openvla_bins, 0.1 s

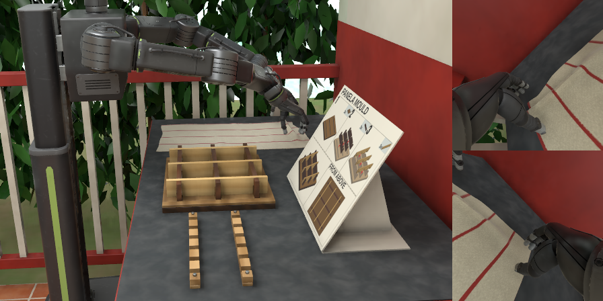R 222 -67 1797, 4 94 34, 99 -9 12, 38, tips 12 14 104, 18 65 106, 3 64 105, -11 65 103, -24 67 93. L 213 -141 2011, 4 94 34, -100 6 -4, 74, tips 12 3 105, 19 -84 106, 3 -83 107, -13 -84 104, -25 -82 89. Base. Camera 1392, -1 -94 -34

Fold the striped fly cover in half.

114 128 127 128 128 128 223 128 124 128 128 133 128 128 132 128 128 134 128 129 132 127 114 128 125 128 128 128 255 128 128 128 128 128 128 128 128 128 128 128 128 129 127 127 128 128 128
